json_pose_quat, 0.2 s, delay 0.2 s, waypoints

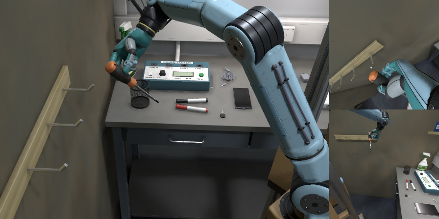R 414 -587 452, 71 61 -36, 32 -73 -60, 23, tips 14 28 124, 24 66 125, 5 66 126, -10 43 55, -22 42 51. Camera 963 210 1064, -53 -59 -61, -75 67 0
{"arm": {"position": [0.414, -0.587, 0.452], "rotation": [0.368, -0.825, -0.003, -0.430], "gripper": 0.023, "thumb": [0.014, 0.028, 0.124], "index": [0.024, 0.066, 0.125], "middle": [0.005, 0.066, 0.126], "ring": [-0.010, 0.043, 0.055], "little": [-0.022, 0.042, 0.051]}}

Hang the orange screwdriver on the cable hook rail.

{"arm": {"position": [0.439, -0.577, 0.448], "rotation": [0.408, -0.788, 0.036, -0.459], "gripper": 0.009, "thumb": [0.018, 0.064, 0.108], "index": [0.021, 0.048, 0.119], "middle": [0.005, 0.046, 0.117], "ring": [-0.010, 0.042, 0.056]}}
